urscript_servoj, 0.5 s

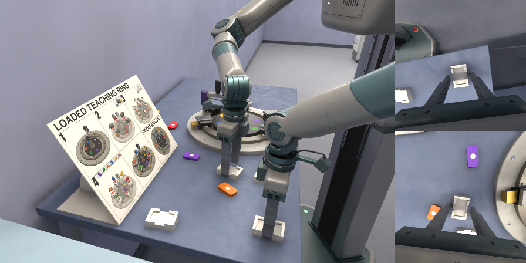R joints 56 -2 -98 76 -122 77 -55, 488 127 34, 0 0 -100, -66 -75 0, 64. L joints 66 58 -114 104 -119 53 29, 460 380 36, 0 0 -100, 50 87 0, 63. Torso joints 931. Base. Camera 730 850 546, -16 -87 -46, -98 17 1
servoj([0.9841, -0.0299, -1.7040, 1.3346, -2.1300, 1.3470, -0.9563]) # right
rq_move(128) # right
servoj([1.1594, 1.0068, -1.9836, 1.8228, -2.0690, 0.9256, 0.5110]) # left
rq_move(129) # left
set_torso([0.931])
set_base([0.000, 0.000, 0.0000])

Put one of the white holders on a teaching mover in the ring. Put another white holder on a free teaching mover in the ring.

servoj([0.9593, -0.0389, -1.7195, 1.2863, -2.1456, 1.3098, -0.9757]) # right
servoj([1.1218, 0.9844, -1.9817, 1.7776, -2.0847, 0.8932, 0.5090]) # left
set_base([0.000, 0.000, 0.0001])
